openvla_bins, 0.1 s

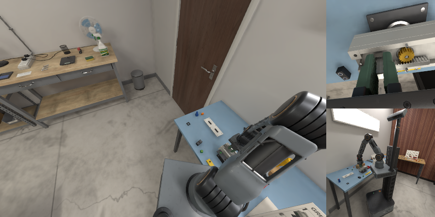R 433 250 678, -7 66 75, 42 70 -58, 12. Base. Camera 1617, 0 -63 -77

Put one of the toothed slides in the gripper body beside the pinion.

127 129 128 131 132 125 0 128 128 128
